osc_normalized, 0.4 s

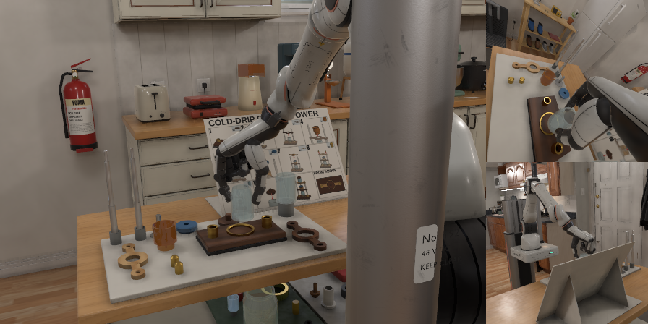R 708 -8 123, 1 0 -100, 67 74 0, 31, tips 21 29 177, 21 99 178, 9 64 89, -14 60 80, -31 59 72. Camera -254 313 466, 92 -31 -25, -33 -94 -4

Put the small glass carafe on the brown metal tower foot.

[-0.036, 0.034, -0.096, 0.000, 0.000, 0.000, 0.77, 0.000, 0.000, 0.000, 0.000, 0.000, 0.000, 0.000, 0.000, 0.000, 0.000, 0.000, 0.000, 0.000, 0.000, 0.000]
